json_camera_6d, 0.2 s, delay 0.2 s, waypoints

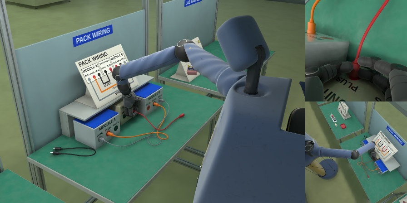R -118 70 2143, 21 63 75, -39 76 -53, 8, tips 0 -18 160, 15 12 160, -15 14 162. Base. Camera 1124, 1 -88 -47
{"arm": {"position": [-0.118, 0.070, 2.143], "rotation": [0.898, 0.180, -0.401, -0.387, 0.758, -0.526], "gripper": 0.008, "thumb": [0.000, -0.018, 0.160], "index": [0.015, 0.012, 0.160], "middle": [-0.015, 0.014, 0.162]}, "base": [0.000, 0.000, 0.000]}

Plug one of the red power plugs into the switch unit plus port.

{"arm": {"position": [-0.116, 0.069, 2.138], "rotation": [0.898, 0.178, -0.402, -0.386, 0.757, -0.527], "gripper": 0.000, "thumb": [0.000, 0.000, 0.149], "index": [0.015, 0.000, 0.153], "middle": [-0.015, -0.004, 0.153]}, "base": [0.000, 0.000, 0.000]}
